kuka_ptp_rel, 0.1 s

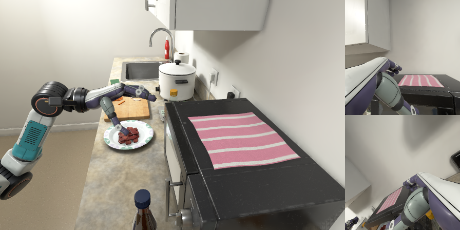R joints 39 12 -24 142 25 -73 98, 437 46 1284, 23 97 -10, 97 -21 15, 93, tips 15 -10 122, 21 103 119, 4 105 123, -13 105 119, -28 101 98. L joints 1 48 46 128 63 -60 40, 452 425 1251, 74 -39 -55, -68 -44 -59, 93, tips 15 10 122, 21 -104 119, 4 -105 123, -13 -106 120, -28 -102 98. Torso joints 448. Camera 452 -35 1524, 17 84 -52, 98 -18 3

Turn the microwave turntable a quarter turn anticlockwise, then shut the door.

END
